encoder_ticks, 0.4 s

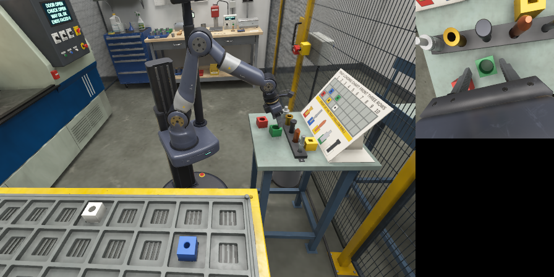R joints -60 27 91 5 43 -12, 294 437 87, 11 31 -94, 93 -36 -1, 66. Torso joints 472. Base. Camera 945 -230 678, -73 31 -61, 44 89 -8
1364,2359,3083,2110,2536,1908,66,472,0,0,2048

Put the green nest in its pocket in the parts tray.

1365,2386,3110,2119,2483,1891,66,472,0,0,2048
